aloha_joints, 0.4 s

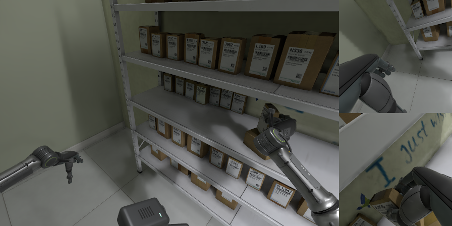R joints 48 136 110 79 -82 140, 405 -579 1081, 96 -9 -25, -9 -100 0, 27, tips 18 31 148, 25 77 149, 5 77 149, -15 76 145, -33 76 130. L joints 22 136 124 119 -54 37, 442 406 755, 0 0 -100, -100 0 0, 114, tips 18 13 147, 25 -124 148, 5 -124 149, -15 -125 145, -33 -123 122. Torso joints 152. Camera -238 -99 1515, 85 -2 -52, -4 -100 -2
[0.385, 2.367, 2.162, 2.072, -0.941, 0.649, 1.00, 0.018, 0.013, 0.147, 0.025, -0.124, 0.148, 0.005, -0.124, 0.149, -0.015, -0.125, 0.145, -0.033, -0.123, 0.122, 0.833, 2.366, 1.922, 1.375, -1.437, 2.450, 0.24, 0.018, 0.031, 0.148, 0.025, 0.077, 0.149, 0.005, 0.077, 0.149, -0.015, 0.076, 0.145, -0.033, 0.076, 0.130, 0.152]

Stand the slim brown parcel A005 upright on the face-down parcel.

[0.385, 2.367, 2.163, 2.071, -0.941, 0.650, 1.00, 0.018, 0.013, 0.147, 0.025, -0.124, 0.148, 0.005, -0.124, 0.149, -0.015, -0.125, 0.145, -0.033, -0.123, 0.122, 0.844, 2.359, 1.929, 1.364, -1.467, 2.452, 0.11, 0.017, 0.050, 0.143, 0.024, 0.066, 0.146, 0.005, 0.072, 0.147, -0.014, 0.073, 0.144, -0.033, 0.076, 0.130, 0.152]
